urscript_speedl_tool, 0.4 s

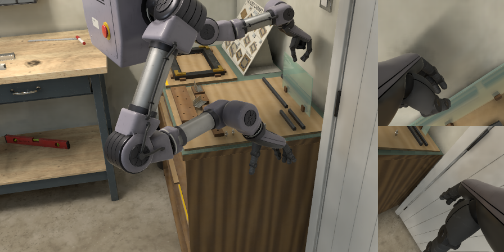R 203 750 1039, 4 100 -9, 84 2 55, 96, tips 15 -12 123, 26 105 124, 5 106 125, -16 106 122, -40 102 103. L 412 643 1597, 0 100 0, -98 0 -17, 18, tips 15 -30 125, 22 -63 126, 5 -63 125, -11 -40 66, -27 -37 60. Base. Camera 843, -2 51 86, 100 4 0

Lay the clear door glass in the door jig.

speedl(in_tool([0.000, 0.000, 0.000, 0.00, 0.00, 0.00]), a=5) # right
rq_move(0) # right
set_thumb([0.000, 0.000, 0.000]) # right
set_index([0.000, 0.000, 0.000]) # right
set_middle([0.000, 0.000, 0.000]) # right
set_ring([0.000, 0.000, 0.000]) # right
set_little([0.000, 0.000, 0.000]) # right
speedl(in_tool([0.001, 0.004, 0.015, 0.02, 0.01, -0.01]), a=5) # left
rq_move(208) # left
set_thumb([0.000, 0.000, 0.000]) # left
set_index([0.000, 0.000, 0.000]) # left
set_middle([0.000, 0.000, 0.000]) # left
set_ring([0.000, 0.000, 0.000]) # left
set_little([0.000, 0.000, 0.000]) # left
set_base([0.000, 0.000, 0.000])
